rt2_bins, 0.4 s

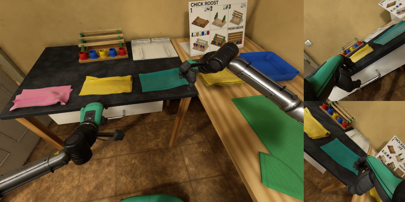R 574 -178 891, 7 1 -100, 97 24 7, 58, tips 15 10 124, 21 83 126, 4 83 125, -12 83 122, -27 85 109. L 468 171 822, 51 0 -86, -86 -10 -51, 35, tips 15 -22 124, 21 -72 126, 4 -72 125, -13 -72 121, -28 -74 110. Base. Head -3 42. Camera 142 -4 1280, 64 -4 -76, -5 -100 1

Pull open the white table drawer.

0 128 128 128 128 128 128 101 128 128 128 128 128 128 128 128 128 128 128 128 128 128 128 131 137 85 123 99 123 163 128 128 128 128 128 128 128 128 128 128 128 128 128 128 128 128 128 128 128 128
